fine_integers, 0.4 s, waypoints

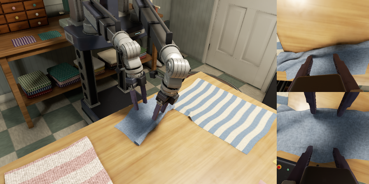R 643 -287 842, 22 5 -97, 23 -97 0, 48. L 736 -266 843, -23 -5 -97, 22 -97 0, 48. Camera 1182 -717 1417, -63 49 -60, 61 79 1
64301,-28674,84196,-30809,-3530,-3505,4759,73573,-26603,84274,30741,3467,-3738,4806

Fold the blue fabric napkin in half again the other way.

64307,-28603,81459,-30806,-3533,-3512,4759,73592,-26598,81530,30738,3466,-3747,4806
